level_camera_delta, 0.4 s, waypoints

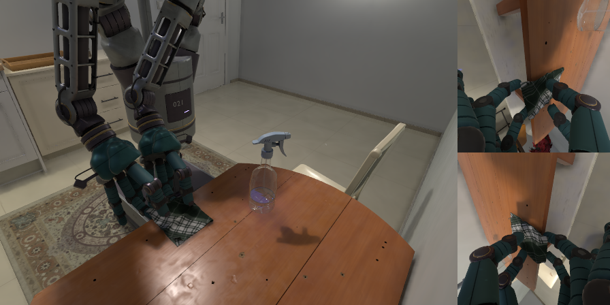R -200 538 540, 58 75 -32, -60 66 45, 48, tips 0 -40 232, 37 164 207, 0 37 235, -37 160 210. L -140 557 612, 40 74 -53, 54 -66 -52, 61, tips 0 46 232, 37 -164 206, 0 -43 235, -37 -164 207. Camera 1354, 1 53 85, 100 -2 0

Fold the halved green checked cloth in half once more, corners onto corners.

R495502504500500500485t500508500i500500499m500492500r500505495 L505490495500500500499t500500500i500501500m500500500r500500500
